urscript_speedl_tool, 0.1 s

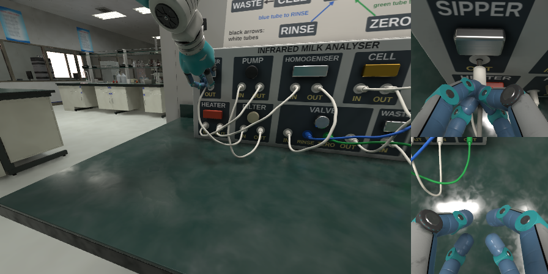R 469 -28 137, 19 82 54, 49 40 -77, 22, tips 0 -18 123, 18 0 123, 0 18 123, -18 0 123. L 1 10 500, 24 61 75, 80 -56 20, 0, tips 0 1 121, 6 0 124, 0 -9 122, -9 0 122. Base. Head 19 19. Camera 197, 0 32 95, 100 0 0

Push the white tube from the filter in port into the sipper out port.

speedl(in_tool([0.000, 0.000, 0.000, 0.00, 0.00, 0.00]), a=5) # right
rq_move(209) # right
set_thumb([0.000, 0.000, 0.000]) # right
set_index([0.000, 0.000, 0.000]) # right
set_middle([0.000, 0.000, 0.000]) # right
set_ring([0.000, 0.000, 0.000]) # right
speedl(in_tool([-0.009, -0.006, -0.010, 0.00, 0.00, 0.00]), a=5) # left
rq_move(255) # left
set_thumb([0.000, -0.005, -0.010]) # left
set_index([-0.005, 0.000, -0.015]) # left
set_middle([0.000, 0.005, -0.015]) # left
set_ring([0.005, 0.000, -0.010]) # left
set_base([0.000, 0.000, 0.00])
set_head([0.00, 0.00])
